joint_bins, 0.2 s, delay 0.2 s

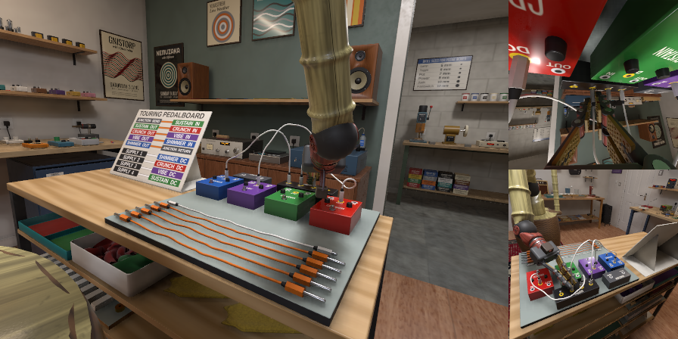R joints 6 35 28 91 134 43 -160, 814 56 92, 79 41 -46, -46 89 0, 8. Torso joints 254. Camera 120 -207 253, 81 55 -20, 57 -82 4

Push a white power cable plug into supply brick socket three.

128 129 128 127 128 128 127 0 128
